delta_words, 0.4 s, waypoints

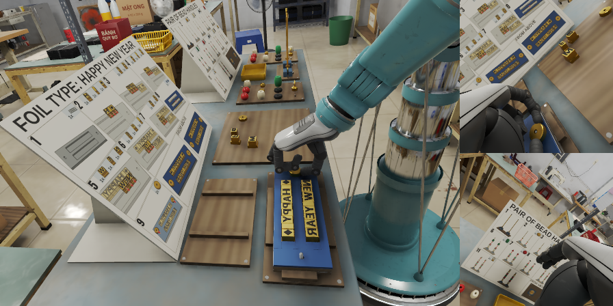R 79 60 954, 0 100 0, -92 0 38, 96, tips 15 -12 123, 21 106 124, 4 106 125. L 82 365 436, 0 100 0, 99 0 -13, 7, tips 10 -31 107, 26 -62 109, 6 -44 72. Base. Camera 379, -7 56 82, 99 13 0

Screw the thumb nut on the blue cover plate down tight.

R right 0 L down 1 near 1t493501500i505499500m500500500 B500500500
